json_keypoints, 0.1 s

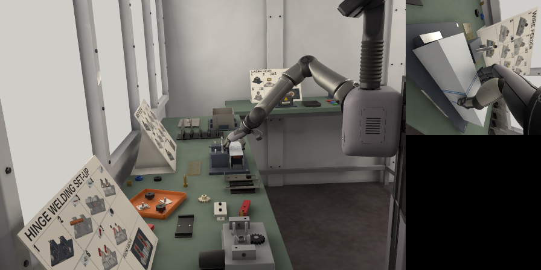R 558 -256 910, 10 -37 -92, 96 28 -1, 50, tips 13 7 105, 18 69 105, 3 70 105, -10 70 102. Base. Camera 214 1301 1403, 29 -92 -25, -96 -29 -5
{"arm": {"points": [545.8, -211.2, 1020.5, 524.0, -265.9, 910.2, 591.4, -246.5, 909.6], "thumb": [12.8, 6.9, 104.5], "index": [17.6, 69.4, 105.3], "middle": [3.1, 69.7, 105.4], "ring": [-10.0, 70.0, 102.2]}, "base": [0.0, 0.0, 0.000]}

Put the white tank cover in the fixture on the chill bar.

{"arm": {"points": [545.3, -210.8, 1019.6, 530.9, -263.5, 909.3, 584.1, -248.1, 908.9], "thumb": [12.8, 39.5, 97.5], "index": [17.2, 51.8, 102.4], "middle": [3.9, 58.3, 103.3], "ring": [-9.8, 65.2, 101.3]}, "base": [-0.1, -0.1, 0.000]}
